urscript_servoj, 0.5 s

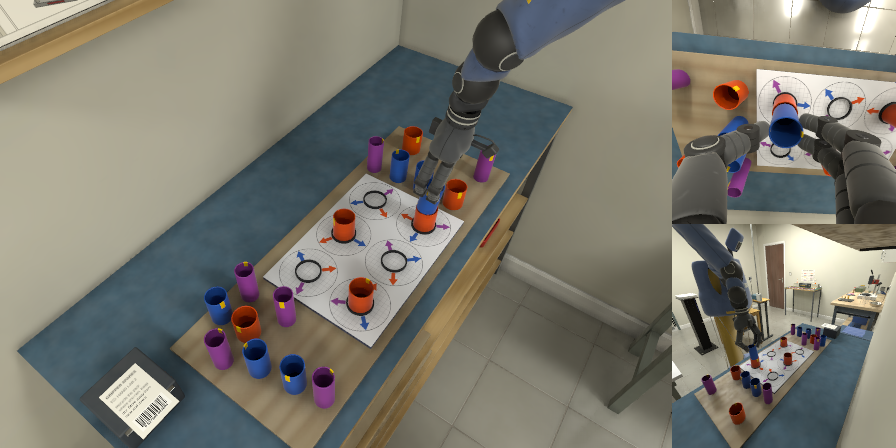R joints 18 136 -65 122 -31 15 51, 274 -817 155, 10 -7 -99, 67 74 1, 36, tips 0 -29 176, 15 29 178, -15 29 177. Torso joints 706. Camera 583 -109 887, -9 -65 -76, -99 13 0
servoj([0.3144, 2.3805, -1.1345, 2.1315, -0.5453, 0.2542, 0.8983])
rq_move(195)
set_thumb([0.000, -0.029, 0.176])
set_index([0.015, 0.029, 0.178])
set_middle([-0.015, 0.029, 0.177])
set_torso([0.706])

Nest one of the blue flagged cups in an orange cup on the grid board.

servoj([0.2676, 2.3402, -1.1025, 2.0794, -0.5824, 0.3256, 0.8949])
rq_move(220)
set_thumb([0.000, -0.022, 0.174])
set_index([0.015, 0.023, 0.176])
set_middle([-0.015, 0.023, 0.176])
